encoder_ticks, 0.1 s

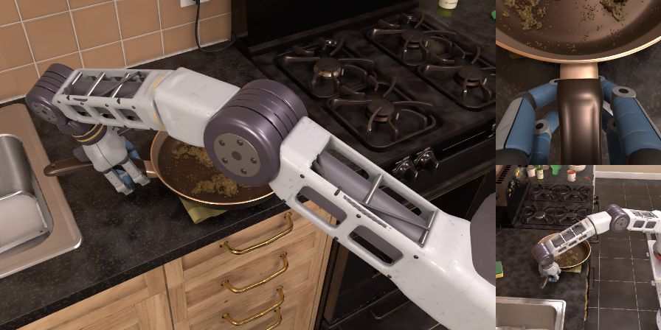R joints -30 62 46 -17 88 -136, 923 290 33, -8 -38 -92, -98 19 1, 0, tips 18 -8 143, 18 3 143, -18 4 145, -18 -5 145. Torso joints 403. Base. Camera 196 469 772, 62 -37 -69, -50 -87 2
1702,2756,2570,1856,3049,505,0,18,-8,143,18,3,143,-18,4,145,-18,-5,145,403,0,0,2048

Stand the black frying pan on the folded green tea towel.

1698,2764,2560,1844,3063,508,0,19,18,127,17,-30,121,-18,-35,112,-18,34,113,403,0,0,2048
